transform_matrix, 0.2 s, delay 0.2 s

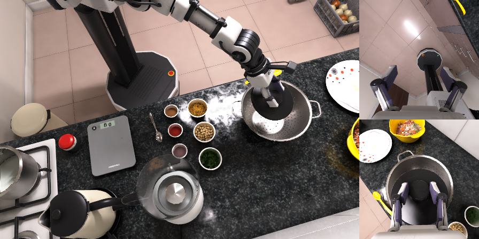R 874 -197 200, 64 4 -77, 6 -100 0, 51. L 564 248 429, 0 0 -100, 0 -100 0, 96. Camera 829 -641 872, -25 31 -92, 86 50 -7
right matrix: 0.764 0.064 0.642 0.874 0.051 -0.998 0.038 -0.197 0.643 0.004 -0.766 0.200; gripper: 0.051
left matrix: 1.000 0.000 -0.002 0.564 0.000 -1.000 0.001 0.248 -0.002 -0.001 -1.000 0.429; gripper: 0.096

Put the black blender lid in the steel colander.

right matrix: 0.764 0.064 0.642 0.876 0.052 -0.998 0.038 -0.197 0.643 0.005 -0.766 0.155; gripper: 0.030
left matrix: 1.000 0.000 -0.001 0.564 0.000 -1.000 0.001 0.249 -0.001 -0.001 -1.000 0.429
